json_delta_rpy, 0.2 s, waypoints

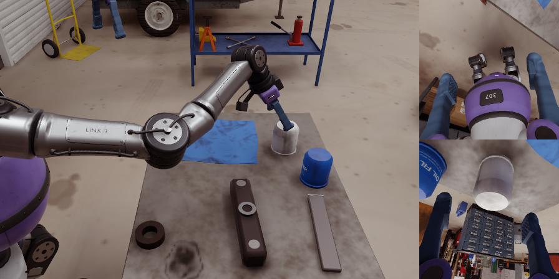R 705 -476 131, 43 -25 -86, 50 86 0, 100. L 440 -64 347, 0 0 -100, 0 -100 0, 100. Camera -50 -945 658, 58 58 -58, 71 -71 0

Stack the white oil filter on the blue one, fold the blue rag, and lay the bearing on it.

{"right": {"position": {"x": 5.7, "y": -4.3, "z": -15.0}}, "left": {"position": {"x": 0.0, "y": -0.1, "z": 0.0}}}
